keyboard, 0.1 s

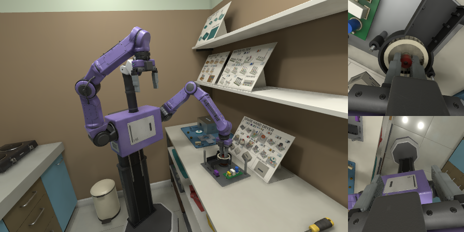R -134 84 742, 1 100 0, -71 0 -70, 94. L 289 595 938, 0 100 0, -66 0 75, 21. Base. Camera 682, -2 30 95, 100 8 0

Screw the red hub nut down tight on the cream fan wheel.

L> q6 z15
